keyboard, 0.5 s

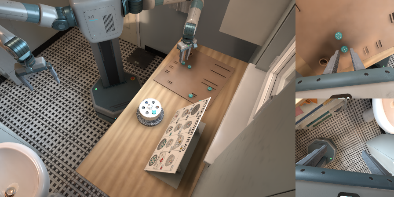R -566 837 642, 0 100 0, -94 0 -35, 128. L 248 1035 1012, 0 100 1, -85 0 -53, 39. Base. Camera 1088, -1 84 55, 100 1 0

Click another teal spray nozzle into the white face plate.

L> f19
